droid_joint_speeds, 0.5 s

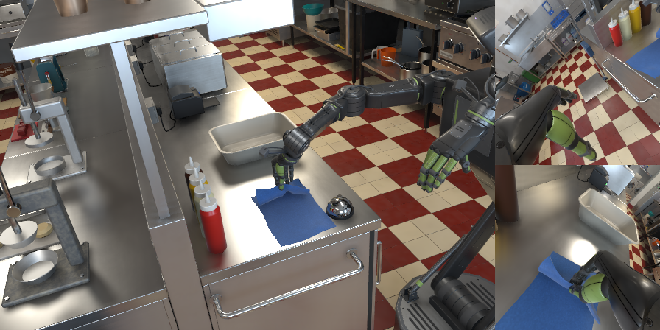R joints 92 14 -96 46 65 -98 122, 654 -223 977, 12 9 -99, 2 -100 -9, 0, tips 15 37 125, 21 51 126, 7 52 126, -13 47 122, -28 49 110. L joints 125 63 -82 113 91 -96 50, 422 272 1230, 0 0 -100, -100 0 0, 96, tips 15 12 123, 21 -106 124, 4 -106 125, -13 -107 122, -28 -104 102. Torso joints 427. Camera 1050 969 1836, -20 -83 -52, -94 31 -12

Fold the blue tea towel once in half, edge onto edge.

[-0.08, -0.12, 0.02, -0.07, -0.02, 0.03, 0.07, 1.00, 0.000, 0.000, 0.000, 0.000, 0.000, 0.000, 0.000, 0.000, 0.000, 0.000, 0.000, 0.000, 0.000, 0.000, 0.000, 0.00, 0.00, 0.00, 0.00, 0.00, 0.00, 0.00, 0.00, 0.000, 0.000, 0.000, 0.000, 0.000, 0.000, 0.000, 0.000, 0.000, 0.000, 0.000, 0.000, 0.000, 0.000, 0.000, 0.000]
